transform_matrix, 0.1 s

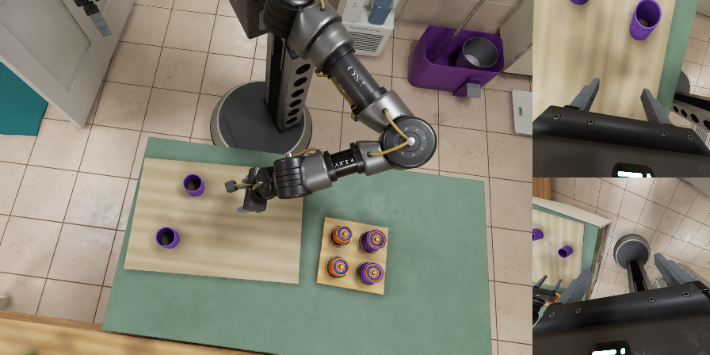R 453 60 427, 0 0 -100, 0 -100 0, 110. L 299 519 122, 33 -21 -92, -54 -84 0, 73. Camera 363 748 1101, -14 -25 -96, -91 41 3
right matrix: 1.000 0.000 0.000 0.453 0.000 -1.000 -0.001 0.060 0.000 0.001 -1.000 0.427; gripper: 0.110
left matrix: 0.777 -0.536 0.330 0.299 -0.493 -0.844 -0.210 0.519 0.391 0.000 -0.920 0.122; gripper: 0.073

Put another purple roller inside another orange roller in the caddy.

right matrix: 1.000 0.000 0.000 0.453 0.000 -1.000 0.000 0.059 0.000 0.000 -1.000 0.428
left matrix: 0.685 -0.669 0.289 0.330 -0.615 -0.744 -0.262 0.492 0.390 0.002 -0.921 0.121
